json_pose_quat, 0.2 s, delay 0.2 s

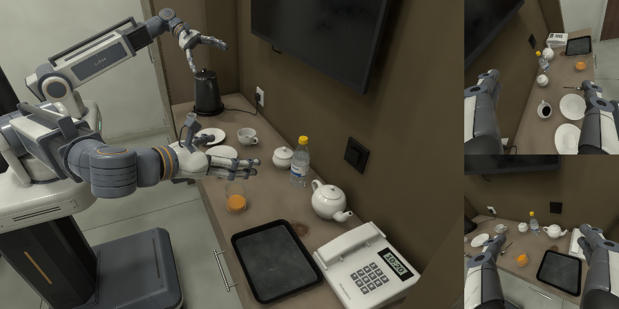R 483 -479 413, 86 37 -35, 38 -92 -5, 118, tips 0 -68 146, 12 68 147, -12 68 147. L 606 98 428, 43 -77 -47, -87 -23 -43, 126, tips 0 75 145, 12 -74 147, -12 -74 147. Camera 344 -933 760, 25 76 -60, 94 -34 -4
{"right": {"position": [0.483, -0.479, 0.413], "rotation": [0.131, -0.809, -0.146, -0.554], "gripper": 0.118, "thumb": [0.000, -0.068, 0.146], "index": [0.012, 0.068, 0.147], "middle": [-0.012, 0.068, 0.147]}, "left": {"position": [0.606, 0.098, 0.428], "rotation": [0.142, 0.607, -0.604, 0.496], "gripper": 0.126, "thumb": [0.000, 0.075, 0.145], "index": [0.012, -0.074, 0.147], "middle": [-0.012, -0.074, 0.147]}}

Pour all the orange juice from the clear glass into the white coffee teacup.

{"right": {"position": [0.489, -0.440, 0.337], "rotation": [0.148, -0.794, -0.174, -0.564], "gripper": 0.114, "thumb": [0.000, -0.066, 0.145], "index": [0.012, 0.065, 0.147], "middle": [-0.012, 0.065, 0.147]}, "left": {"position": [0.607, 0.098, 0.427]}}
